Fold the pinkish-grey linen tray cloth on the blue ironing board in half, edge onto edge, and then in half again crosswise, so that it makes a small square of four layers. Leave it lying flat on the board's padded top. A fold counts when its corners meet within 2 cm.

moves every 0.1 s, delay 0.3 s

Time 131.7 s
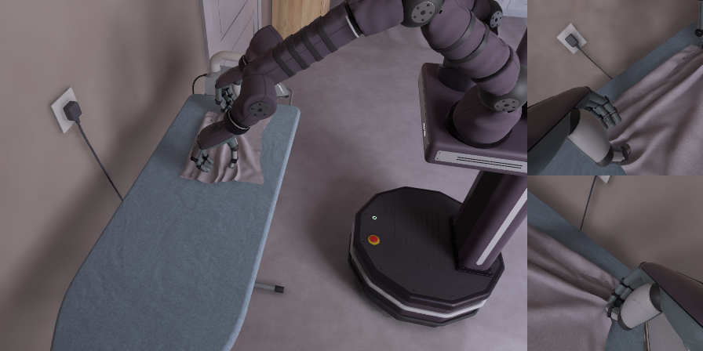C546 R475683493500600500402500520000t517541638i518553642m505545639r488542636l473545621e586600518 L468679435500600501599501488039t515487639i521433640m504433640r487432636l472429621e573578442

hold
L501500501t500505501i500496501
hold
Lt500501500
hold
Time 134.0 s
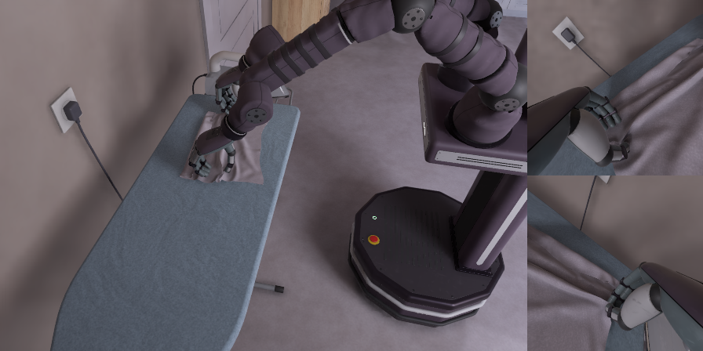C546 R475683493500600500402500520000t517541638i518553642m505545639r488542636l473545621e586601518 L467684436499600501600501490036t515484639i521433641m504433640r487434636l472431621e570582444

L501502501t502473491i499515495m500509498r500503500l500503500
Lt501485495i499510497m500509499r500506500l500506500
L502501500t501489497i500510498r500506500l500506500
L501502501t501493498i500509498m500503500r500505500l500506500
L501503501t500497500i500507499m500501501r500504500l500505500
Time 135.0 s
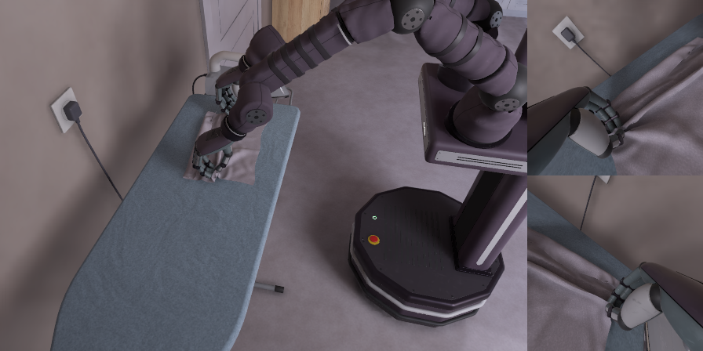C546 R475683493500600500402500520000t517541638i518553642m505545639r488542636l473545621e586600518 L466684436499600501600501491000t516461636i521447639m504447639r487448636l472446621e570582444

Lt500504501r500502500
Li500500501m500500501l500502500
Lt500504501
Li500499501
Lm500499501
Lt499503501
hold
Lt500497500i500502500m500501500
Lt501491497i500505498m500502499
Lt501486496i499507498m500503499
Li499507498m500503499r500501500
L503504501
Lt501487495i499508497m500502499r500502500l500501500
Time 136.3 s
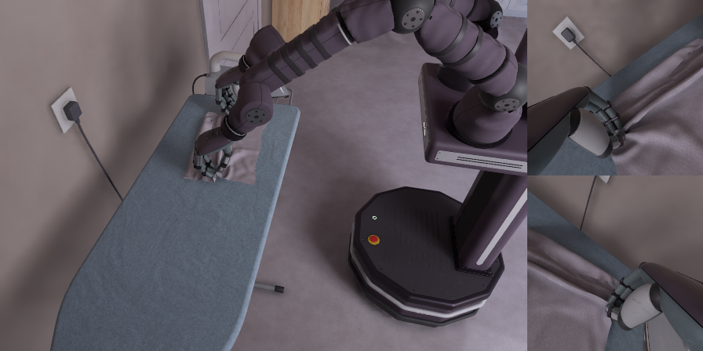C546 R475683493500600500402500520000t517541638i518553642m505545639r488542636l473545621e586601518 L466684436499600501600501491000t516464638i521450639m504449639r487451636l472449621e570582444

Li499509497
hold
Lt501487496
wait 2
R501496501 L502500500
R501492501 L502495500m500502500l500501500
R501488501 L502490500499500500500
R502484501 L502484500t502486495
R502481501500499501500 L502478501500500501500i500510496m500503499r500501500l500501500
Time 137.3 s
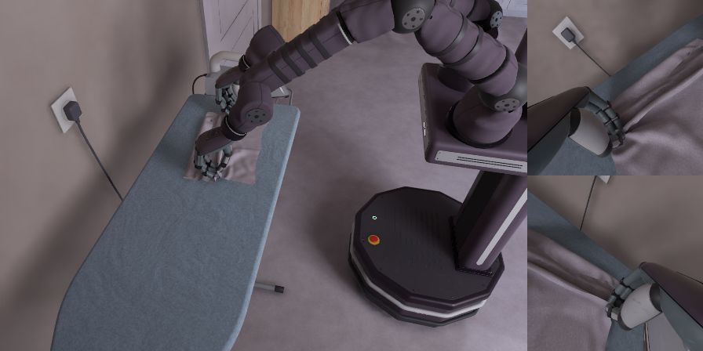C546 R475682493500600500402500520000t517541638i518553642m505545639r488542636l473545621e586601518 L467684436499600501600501490000t515463638i520449640m504451639r487454636l472450621e570582444

R502479502 L502475501
R502478502 L501474501500500501500
R502476502 L501472502t501486495
R502473503500499501500 L501470503
R502473503 L501469503500501501500
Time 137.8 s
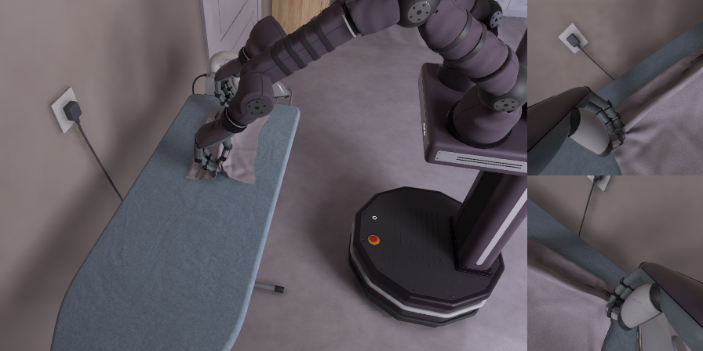C546 R475676493499600500402499519000t517541638i518553642m505545639r488542636l473545621e587598518 L467678436499600501600501491000t516463638i522449640m504453639r487454636l472452621e572579444

R502473503500499501500 L500468504
R502473503500499501500 L500468504
R501473504 L500469504500500501500
R501473505500499501500 L501470504
R501474506501499502500 L501473505500500501500
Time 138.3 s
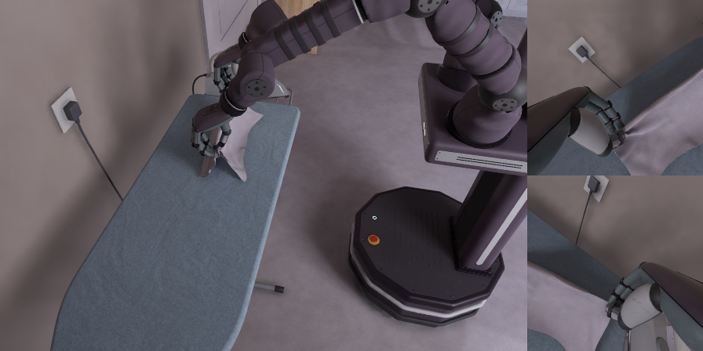C546 R475665494498600500402498518000t517541638i518553642m505545639r488542636l473545621e589592520 L466664437498600501599503490000t516463638i522449640m504453639r487454636l472452621e577573444

R501475505 L501475505500500501500
R501476505 L501476505
R502477505500499501500 L501478506500501501500
R502480506500498501500 L501480506499501501500
R502482506 L501482505
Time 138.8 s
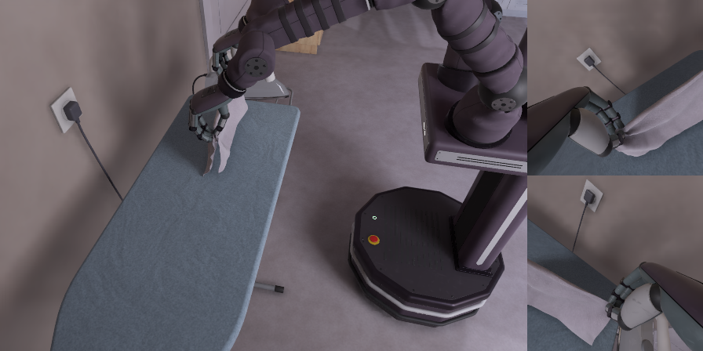C546 R474655496496600501402496517000t517541638i518553642m505545639r488542636l473545621e590589522 L466655438496600501599504490000t516463638i522449640m504453639r487454636l472452621e580570445

R502485505500499501500 L501484505500500502500
R502487505500499501500 L501486505
R502489505 L501489505
R502490505500499501500 L501491505
R502492505500499501500 L501492505
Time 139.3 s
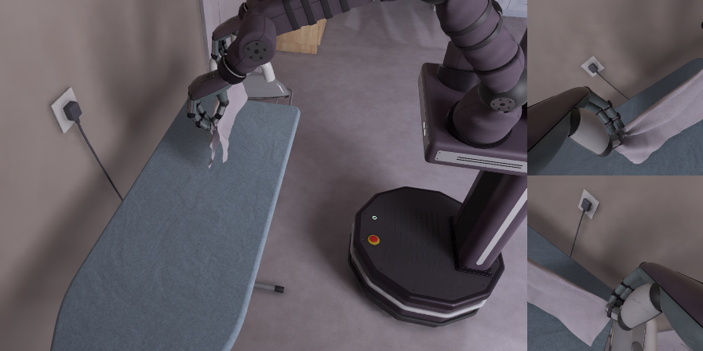C546 R474648498495600501401495515000t517541638i518553642m505545639r488542636l473545621e592586524 L466647440494600501599506489000t516463638i522449640m504453639r487454636l472452621e583568446

R502494504 L501494504500500501500
R502496503500499501500 L501495504
R502497503 L501496504
L501497503499501501500
R502498502500500501500
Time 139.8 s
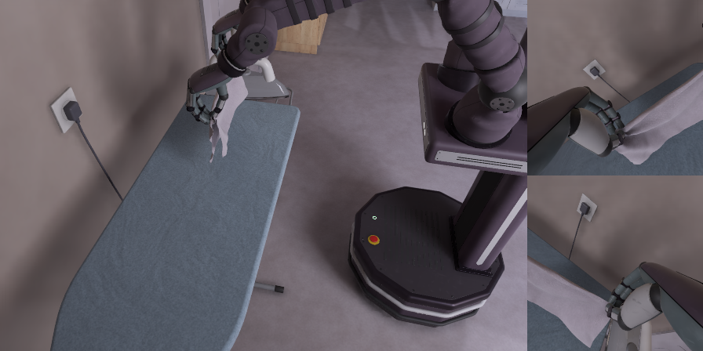C546 R474645499494600501401494514000t517541638i518553642m505545639r488542636l473545621e593584525 L466644442494600501599506489000t516463638i522449640m504453639r487454636l472452621e583567447

R502498502 L502498502
hold
hold
hold
hold
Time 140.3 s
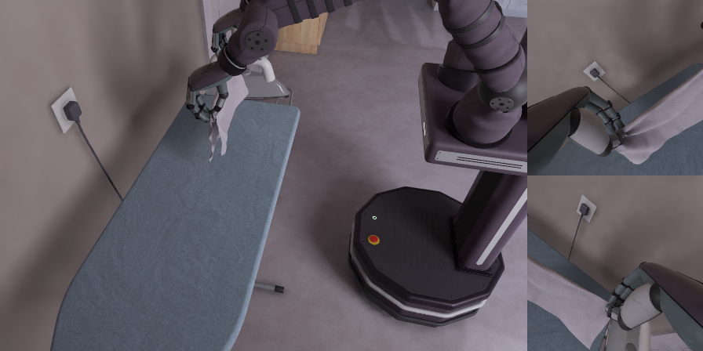C546 R474644500493600501401493513000t517541638i518553642m505545639r488542636l473545621e593583525 L466644442493600500599507488000t516463638i522449640m504453639r487454636l472452621e584567447

Lt501486495
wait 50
Lr500501500
hold
hold
Re501503492
Re502504484
Re503506477
Re503508476
Re502510476
Re502512477
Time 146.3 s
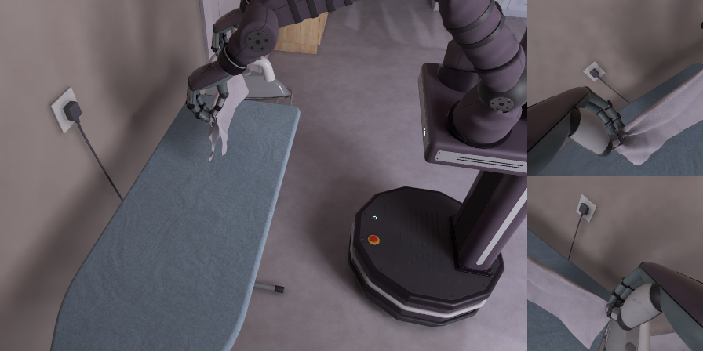C546 R475645500493600501401493514000t517541638i518553642m505545639r488542636l473545621e594583524 L466644443493600500599507488000t516462638i522449640m504452639r487455636l472452621e584567447

R502499501e501514478
Re500515479
Re499516481
Re498517482
R501498501e498518484
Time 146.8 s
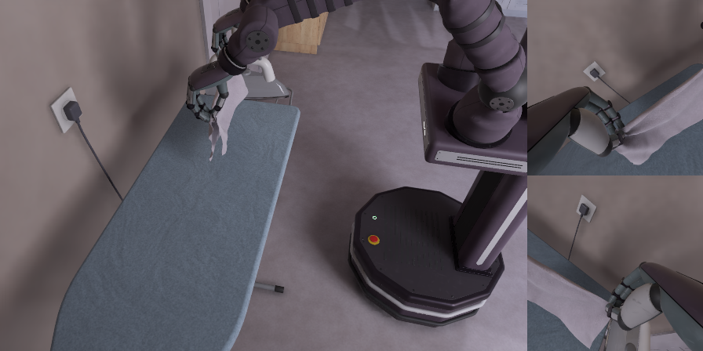C546 R474644500493600501401493514000t517541638i518553642m505545639r488542636l473545621e595586514 L466644443493600500599507488000t516462638i522449640m504452639r487455636l472452621e584567447

Re497519485
Re496519487
Re496519489
Re496520490
Re496520492
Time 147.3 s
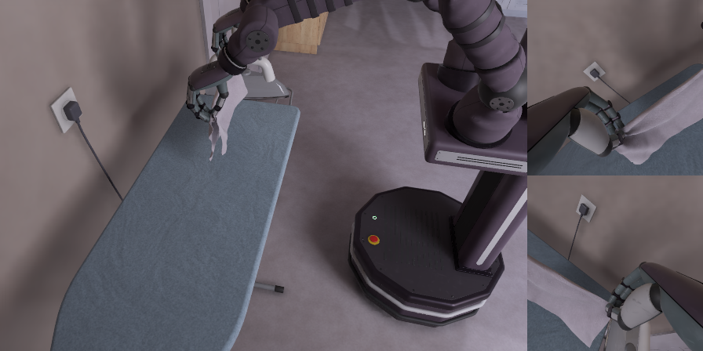C546 R474644500493600501401493514000t517541638i518553642m505545639r488542636l473545621e595592507 L466644443493600500599507488000t516462638i522449640m504452639r487455636l472452621e584566447

Re495520493
Re495519494
R501499500501499502500 L500499501501500502500
R500500501501499504500 L499500501501500504500
R497501501501500507500 L497501500501500507500
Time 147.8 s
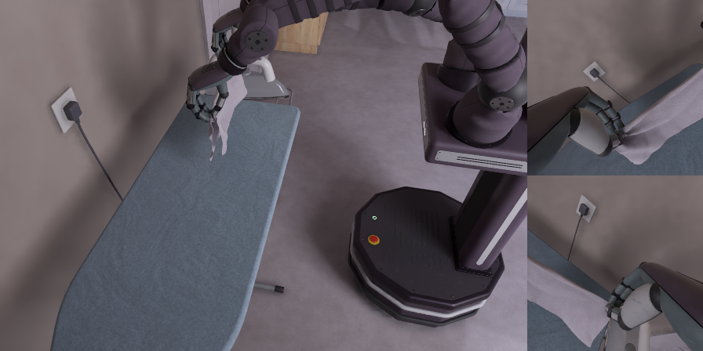C546 R474644500493600501401493514000t517541638i518553642m505545639r488542636l473545621e595599502 L466644443493600500599507488000t516462638i522449640m504452639r487455636l472452621e584566447

R495501502501500509500 L496501501501500510500i498511496
R493502502502500512500 L493501501502500513500
R491503502502500515500 L492502501502499515500
R490504501503500517500 L490503501503499516500t501485495l500501500
R489504502503500518500 L489504502503500517500
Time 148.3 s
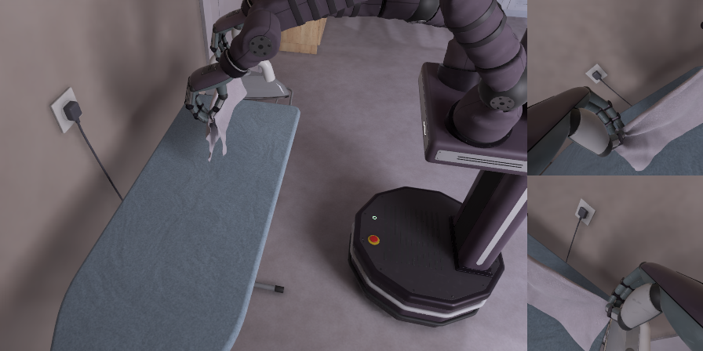C546 R473645500487599502402487513000t517541638i518553642m505545639r488542636l473545621e596602498 L464644442486599501598514488000t516462638i522449640m504452639r487455636l472452621e584565446

R489504502503500518500 L489503502503500518500m500502499
R490504502503500517500 L490503501502500517500
R491503501503500516500 L491503501502500516500m501503499
R492502501502500514500 L492503501502500514500
R494501501501500511500 L494502501502500511500
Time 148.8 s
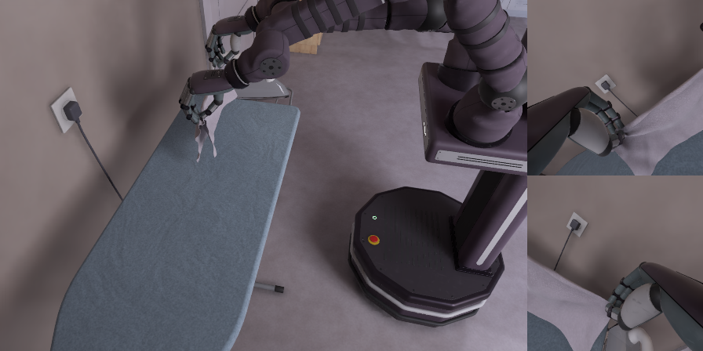C546 R466647501465594506407465512000t518541638i518553642m505544639r488542636l473545621e601604490 L459646443465594505593535490000t515462638i521449641m504452639r487455636l472453621e585565442

R497501502501500508500 L496501501501500508500
R500502501 L499501502501500505500
R502503501 L501502501
R503504501 L502503500
R503505500500500501500 L503504500
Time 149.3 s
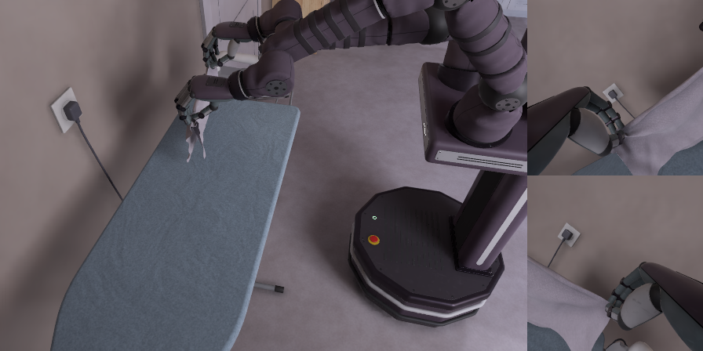C546 R461647501448585508415448510000t518541638i518553642m505544639r488542636l473545621e603611485 L454646443448585507584553491000t515462638i521449641m505452639r487455636l472453621e584568435

R504506500 L504505501500500501500
R505506500500500501500 L505506501
R505507501500500501500 L505506501
R506507501 L506507500500500501500
R506508501500500501500 L506508500
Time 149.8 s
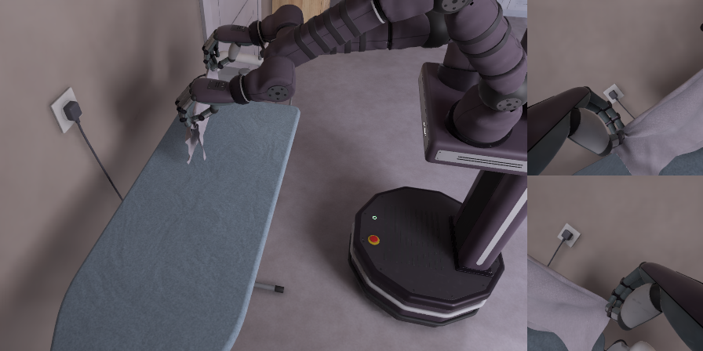C546 R462649501447584508416446510000t518541638i518553642m505544639r488542636l473545621e604611484 L454648443446584507584554491000t515462638i521449641m505452639r487455636l472453621e584568434

R507509500500500502500 L507508500500500501500
R508510500 L508508501500500501500
R509510499 L509509500500500502500
R510510500500500501500 L509509500
R511510500 L510510499
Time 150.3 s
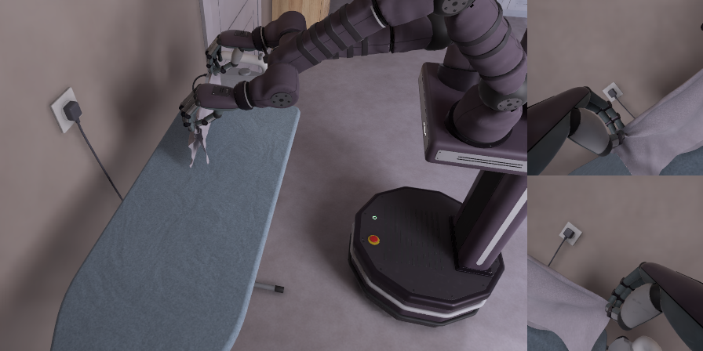C546 R464653501446584509417445510000t518541638i518553642m505544639r488542636l473545621e605612482 L456652443445583507583555491000t515462638i521449641m505452639r487455636l472453621e583569433

R512510500501500502500 L511510500500500501500
R513510500 L512510500500500502500
R513511500500500502500 L513510500
R514511500500500502500 L514510499501500502500
R515511498 L514510499
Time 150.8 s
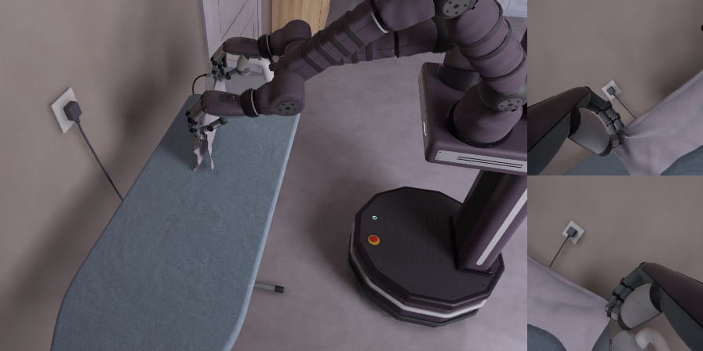C546 R467658500444582509418443510000t518541638i518553642m505544639r488542636l473545621e609612479 L460656442444582507582557491000t515462638i521449641m505452639r487455636l472453621e584569431

R516511499500500502500 L515510499
R517511498 L516509499500500502500
R518511499500500502500 L517510498
R518511498 L518510498500500502500
R519511498501500502500 L518510498500500502500
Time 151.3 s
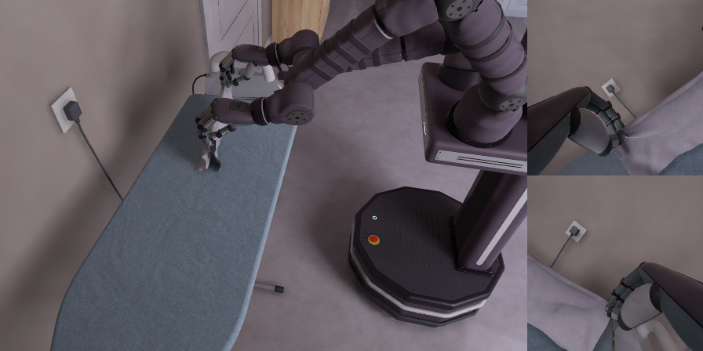C546 R472662500442581509419442510000t518541638i518553642m505544639r488542636l473545621e612612477 L465661442442581508581559492000t515462638i521449641m505452640r487455636l472453621e584569429

R520511498 L519510498500500502500
R521512498500500502500e511493496 L520511498500500502500
R520511499500500502500e509487499 L520510498
R520511499e507484501 L520510498500500502500
R521510499501500501500e508487500 L520508499
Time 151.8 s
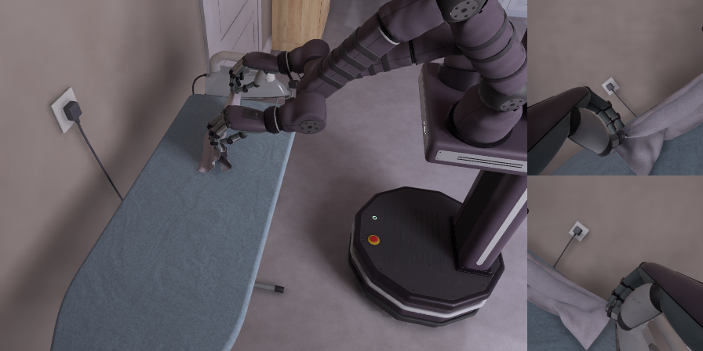C546 R479667499440580509421439509000t518541638i518553642m505544639r488542636l473545621e618611473 L471665441440579508579561492000t515462638i521449641m505452640r487455636l472453621e585569427

R521510499500500501500e509491498 L520509498501500502500
R521510499500500502500e508491499 L520509498
R520509499e506488501 L520509498500500502500
R520509498500500502500e506489501 L519508499
R520509499 L519508499500500502500
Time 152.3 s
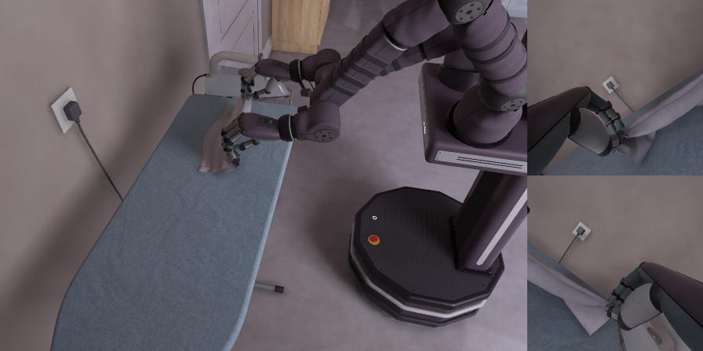C546 R487672498438578510422438509000t518541638i518553642m505544639r488542636l473545621e621605473 L479669440438578508578563492000t515462638i521449641m505452640r487455636l472453621e586569426

R519508498 L518507499
R519508499500500501500 L517507499
R517508499 L517507499500500501500
R517508499501500502500e506498498 L516506499500500502500
R516507499e504495500 L516506499
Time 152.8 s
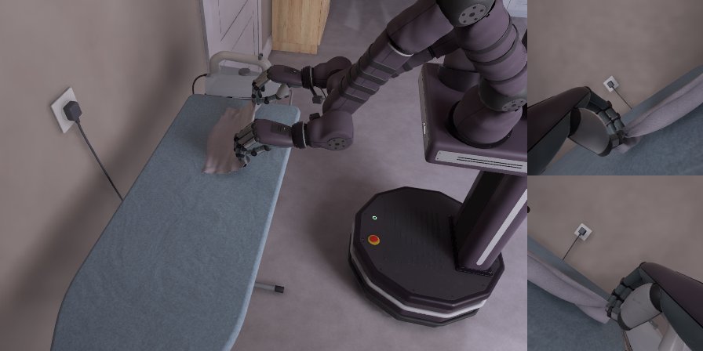C546 R495676497437577510424436509000t518541638i518553642m505544639r488542636l473545621e625601473 L486673439436576508576565493000t515462638i521449641m505452640r487455636l472453621e587569424

R515507499e502494502 L515506499
R514506499500500501500 L514506499500500501500
R513506499 L513506499
R513505499500500501500 L512505499
R512504499 L511504499500500501500
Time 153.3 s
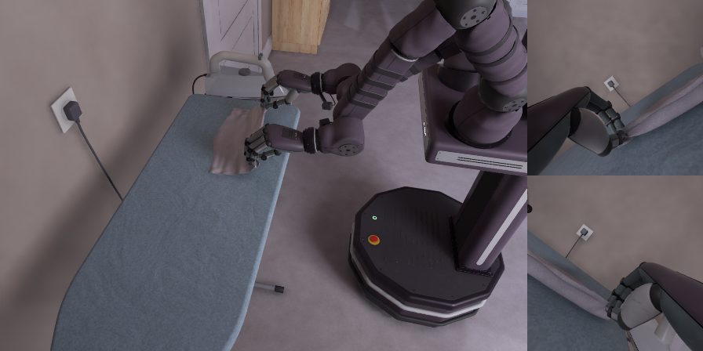C546 R501679496435575510425434508000t518541638i518553642m505544639r488542636l473545621e627600472 L493676438435575508575566493000t515462638i521449641m505452640r487455636l472453621e587570423

R510504499500500501500 L510503500
R509504500 L509503500
R508504500 L508503500500500501500
R507503500 L507503500
hold
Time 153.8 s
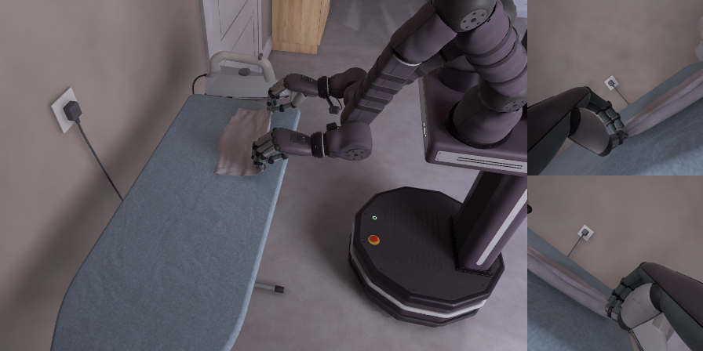C546 R505682496434575510426433508000t518541638i518553642m505544639r488542636l473545621e629600471 L497678438434575508574567493000t515462638i521449641m505452640r487455636l472453621e586571422

L503500500
R502499501 L502499500
hold
hold
hold
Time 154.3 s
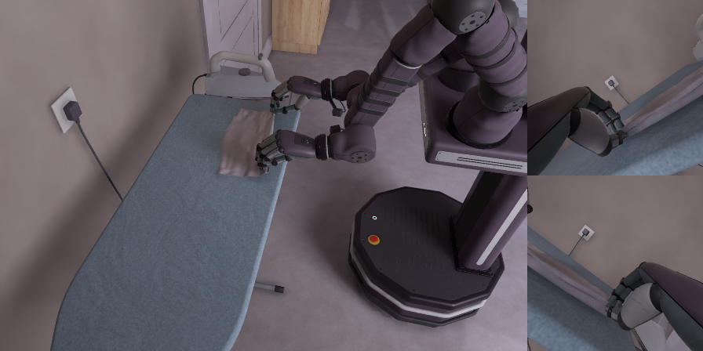C546 R507683495434574510426433508000t518541638i518553642m505544639r488542636l473545621e630600471 L499680438433574508574567493000t515462638i521449641m505452640r487455636l472453621e586572422

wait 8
Le500502495
Le502503488
Le505505480
Le508507474
Le509509471
Le510510471
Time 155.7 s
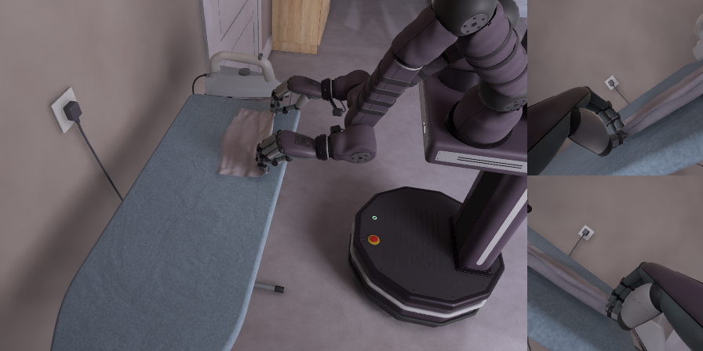C546 R508683495434574510426433508000t518541638i518553642m505544639r488542636l473545621e630600471 L499680438433574508574567493000t515462638i521449641m505452640r487455636l472453621e586572420

Le510511471
Le511513471
Le511514471
Le512515471
Le512516471
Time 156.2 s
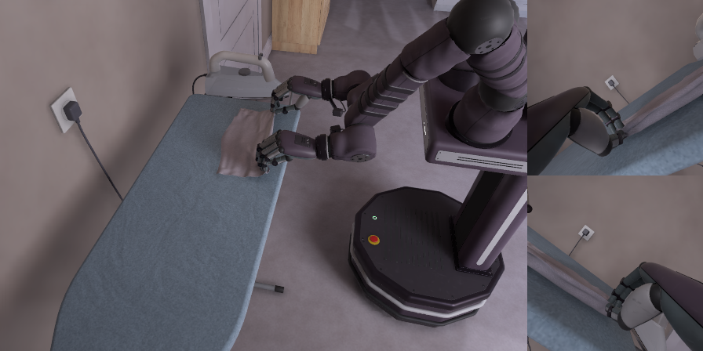C546 R508683495434574510426433508000t518541638i518553642m505544639r488542636l473545621e630600471 L499680438433574508574567493000t515462638i521449641m505452640r487455636l472453621e590575409

Le512518470
L501499501e513520470
Le514522469
Le515525469
Le515526469
